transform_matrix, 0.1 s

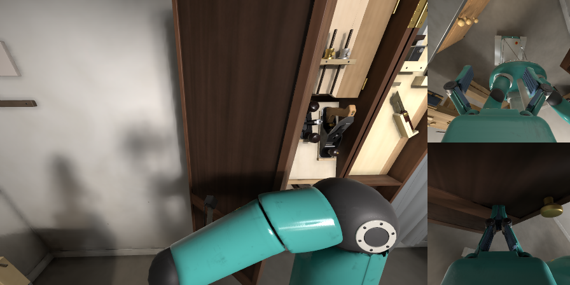R 262 -320 1136, -2 -90 -44, -87 -20 45, 0. L 414 198 1230, 0 0 -100, 0 -100 0, 96. Camera 124 -66 1541, 63 -66 -42, -73 -69 0
right matrix: 0.490 -0.871 -0.020 0.262 -0.390 -0.199 -0.899 -0.320 0.780 0.448 -0.437 1.136; gripper: 0.000
left matrix: 1.000 0.000 -0.001 0.414 0.000 -1.000 -0.002 0.198 -0.001 0.002 -1.000 1.230; gripper: 0.096

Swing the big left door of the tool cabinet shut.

right matrix: 0.460 -0.888 -0.023 0.271 -0.373 -0.170 -0.912 -0.371 0.806 0.428 -0.409 1.138
left matrix: 1.000 0.000 -0.001 0.414 0.000 -1.000 0.000 0.197 -0.001 0.000 -1.000 1.230
